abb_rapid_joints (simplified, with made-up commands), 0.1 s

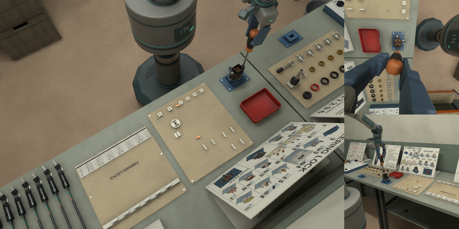R joints 7 18 105 1 60 -67, 517 -54 244, -4 1 -100, -87 50 4, 31. Torso joints 165. Camera 792 -682 964, -33 28 -90, 72 69 -5
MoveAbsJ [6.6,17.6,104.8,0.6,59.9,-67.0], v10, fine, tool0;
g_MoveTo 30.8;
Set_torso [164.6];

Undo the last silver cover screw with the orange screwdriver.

MoveAbsJ [6.3,17.8,104.7,-1.4,60.0,-94.7], v80, fine, tool0;
g_MoveTo 0.0;
